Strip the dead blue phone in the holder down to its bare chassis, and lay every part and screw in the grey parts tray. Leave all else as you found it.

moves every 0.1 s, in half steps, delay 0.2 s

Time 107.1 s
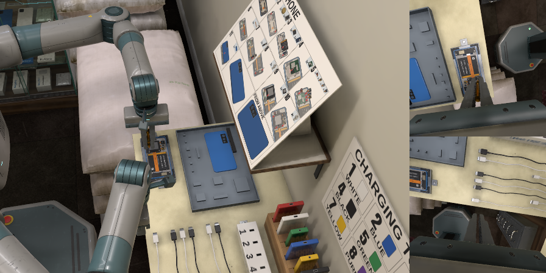C552 R466782385500600500523500403008e446723303 L463795465500600500404500473010e431735543

L501506503500350500500
L501504503500350500500e501512496
L499504502498350499500
L499504502499350497500
L499504502499352497500
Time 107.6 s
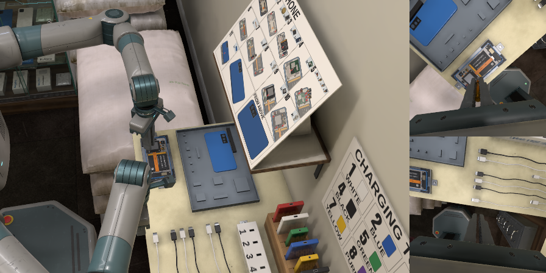C552 R466782385500600500523500403008e446723303 L463795465500600500470500404010e430738543

L499504502498352499500
L499504502498352499500
L499504502498350499500e499512497
L497504501500350500500
L497504501500350500500
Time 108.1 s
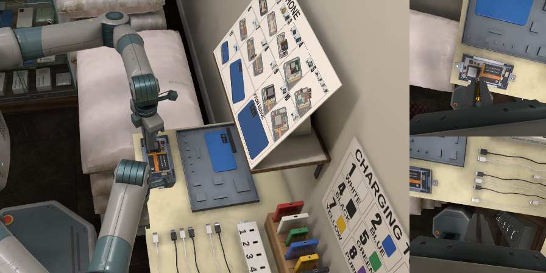C552 R466782385500600500523500403008e446723303 L463795466500600500563500423010e430740543

L497504503500358500500
L497504501498394499500
hold
hold
L499504502501488498500
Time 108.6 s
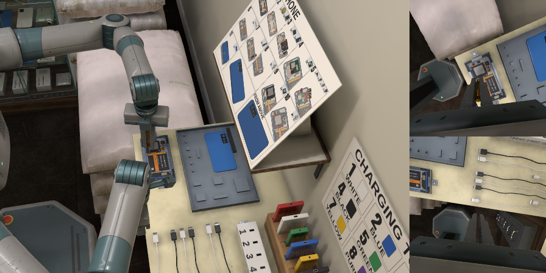C552 R466782385500600500523500403008e446723303 L463795466500600500600500500010e430742542

hold
hold
hold
L497500501
L497496501500506500500
L498496499500544500500
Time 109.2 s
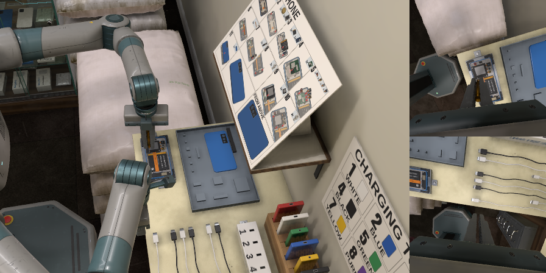C552 R466782385500600500523500403008e446723303 L463795466500600500600500508010e430742542

L498496499500590500500
L497496501500626500500
L497496501500644500500
L499498502500650500500e501482503
L500498500500652500500
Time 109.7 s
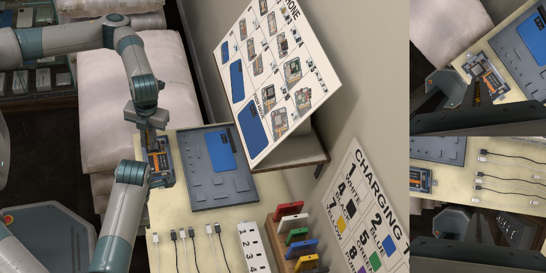C552 R466782385500600500523500403008e446723303 L463794466500600500593500462010e430742542

L500498500500654500500
L497498501500654500500
L497498501500654500500
L497498501500652500500
L497498501500652500500
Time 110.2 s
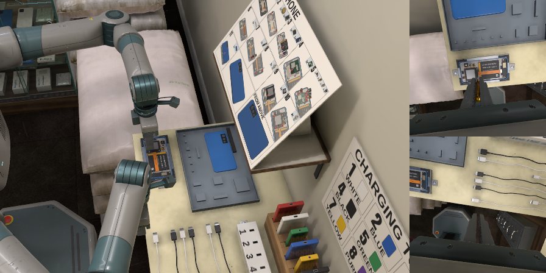C552 R466782385500600500523500403008e446723303 L464794465500600500515500401010e430739543

L497498501500654500500e503486499
L496498501500654500500
L496500499500654500500
L496498499500654500500
L496498499500654500500
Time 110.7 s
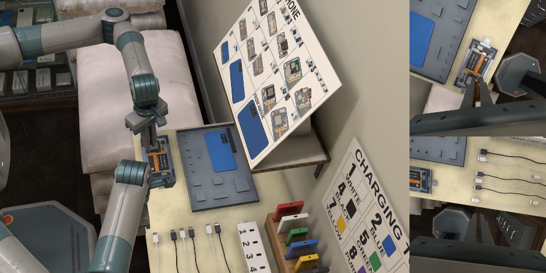C552 R466782385500600500523500403008e446723303 L463794465500600500422500437010e430736543

L497498501501654498500
L497498501500654500500e499492502
L497498501500654500500
L497498501500652500500
L496500501498652499500
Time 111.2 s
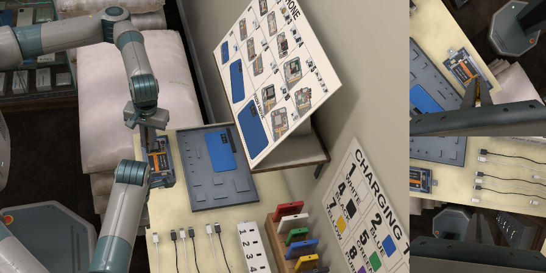C552 R466782385500600500523500403008e446723303 L463794465500600500406500535010e431735543

L497500501498654499500e499492502
L497498503500654500500
L497498501500654500500
L497498503500654500500
L497498501500654500500
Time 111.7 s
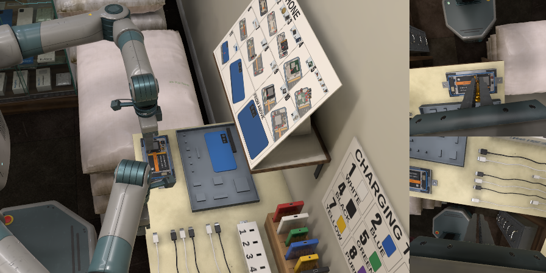C552 R466782385500600500523500403008e446723303 L463794465500600500483500599010e430733543

L497498503500654500500
L497498503500646500500
L497502503500606500500e500496500
L497504501498556499500
L497504501498484499500
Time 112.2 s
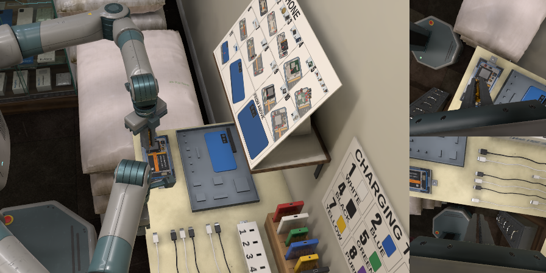C552 R466782385500600500523500403008e446723303 L463794466500600500575500566010e430733544

L497504501500426500500
L497504501500384500500
L498504499500366500500
L498504499500358500500e501510498
L498504499500356500500
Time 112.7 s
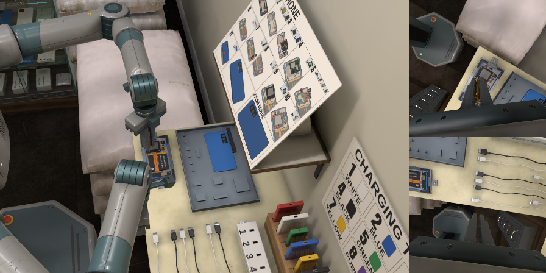C552 R466782385500600500523500403008e446723303 L463795466500600500557500582010e430733544

L498504499500356500500
L498504499500356500500
L498504499500356500500
L500504500500356500500e501508498
L500504500500356500500
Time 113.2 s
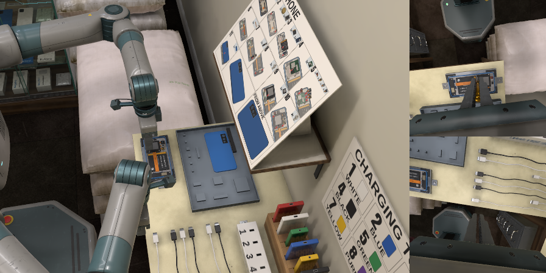C552 R466782385500600500523500403008e446723303 L463795465500600500466500594010e430734543

L500504500500354500500
L499504502501354498500
L499502502501354498500
L499502502501356498500
L499502502498356499500
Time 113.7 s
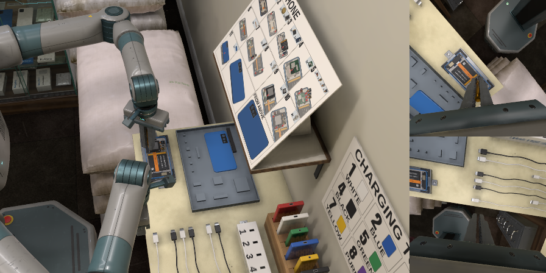C552 R466782385500600500523500403008e446723303 L463795465500600500403500526010e431735543

L499502502498356499500e497512501
L499502502498356499500
L499502502500356500500
L499502502500354500500
L499502502500354500500
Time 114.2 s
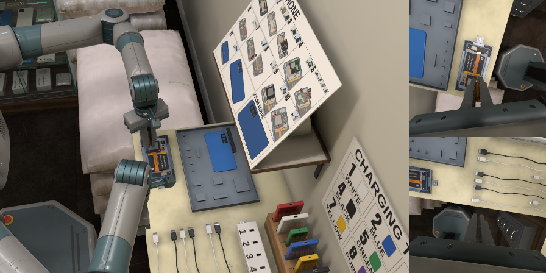C552 R466782385500600500523500403008e446723303 L463795465500600500418500443010e430737543

L497504501500354500500e501510496
L497502501500356500500
L497502501498362499500
L497502501498398499500
hold
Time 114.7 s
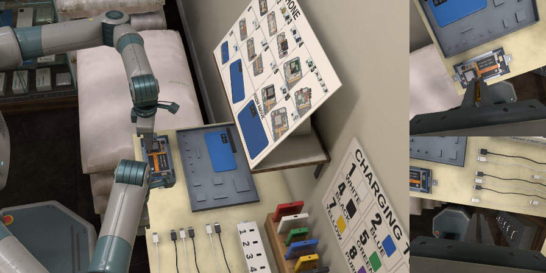C552 R466782385500600500523500403008e446723303 L463795465500600500509500400010e430739543

hold
hold
hold
L497502501500496500500
hold
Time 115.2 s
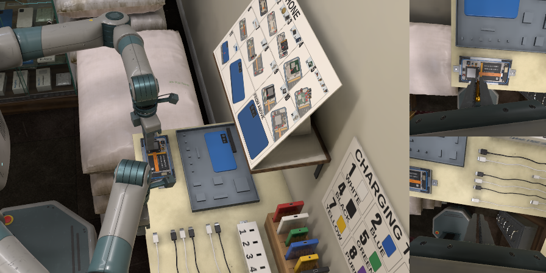C552 R466782385500600500523500403008e446723303 L463795465500600500542500409010e430740543

hold
hold
L497502501500542500500
L497504501500586500500
L497504501500622500500
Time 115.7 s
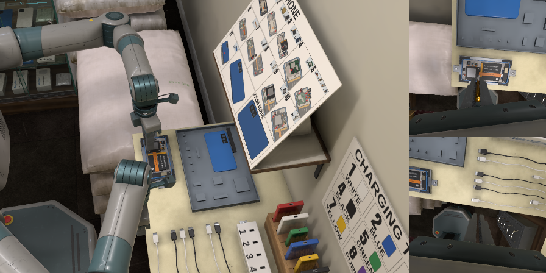C552 R466782385500600500523500403008e446723303 L463795465500600500542500409010e430740543

L497504501500622500500
L497504501500556500500
L497504501500474500500
L497504503500406500500e497510501
L497504503500372500500
